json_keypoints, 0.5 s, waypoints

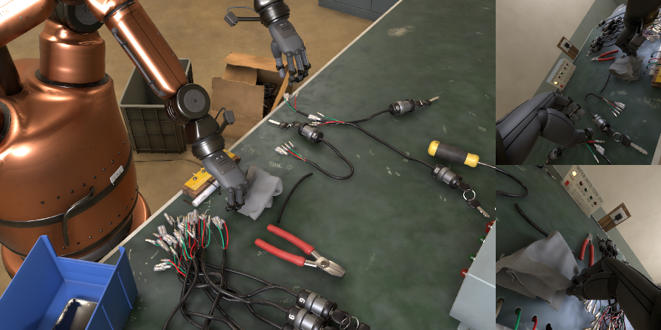R 478 124 18, 4 -2 -100, 98 -21 5, 0, tips 12 34 106, 18 43 106, 3 42 106, -11 38 102. L 418 388 145, 8 -3 -100, -94 34 -8, 24, tips 12 -21 104, 17 -58 105, 3 -57 105, -11 -58 103. Camera 933 -371 755, -47 55 -69, 79 61 -5
{"right": {"points": [472.4, 127.1, 138.3, 467.8, 126.6, 18.0, 487.4, 122.3, 18.9], "thumb": [12.3, 33.5, 105.9], "index": [18.3, 43.0, 105.8], "middle": [3.1, 42.1, 106.2], "ring": [-10.6, 38.2, 101.9]}, "left": {"points": [408.9, 391.3, 264.7, 397.5, 395.5, 143.3, 438.9, 380.6, 146.9], "thumb": [12.2, -21.0, 104.4], "index": [17.3, -57.9, 105.4], "middle": [2.9, -57.5, 105.1], "ring": [-10.9, -58.3, 102.5]}}

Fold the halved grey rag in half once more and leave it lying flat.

{"right": {"points": [473.0, 128.4, 156.1, 468.1, 128.0, 35.8, 488.2, 123.6, 36.7], "thumb": [14.3, 58.0, 97.2], "index": [16.4, 29.5, 99.9], "middle": [4.2, 35.2, 102.5], "ring": [-10.6, 37.9, 102.1]}, "left": {"points": [409.1, 391.1, 264.7, 397.5, 395.3, 143.3, 439.2, 380.3, 146.9], "thumb": [12.0, -21.0, 104.5], "index": [17.6, -58.2, 105.4], "middle": [2.9, -57.6, 105.1], "ring": [-10.9, -58.5, 102.5]}}
